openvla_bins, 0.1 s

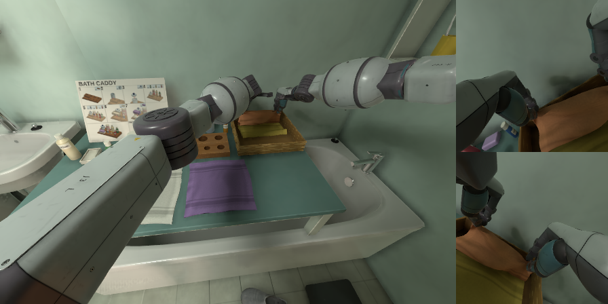R 276 -237 897, -4 51 86, -10 -86 50, 0, tips 20 47 154, 31 66 155, 5 64 155. L 88 -250 923, -4 51 86, 11 86 -50, 0, tips 21 -48 153, 31 -60 154, 5 -59 154. Base. Head -6 41. Camera 527, 0 -75 -66

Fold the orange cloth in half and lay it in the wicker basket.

129 130 127 128 128 128 0 128 128 128 128 128 128 128 128 128 128 130 128 128 128 128 0 128 128 128 128 128 128 128 128 128 128 128 128 128 128
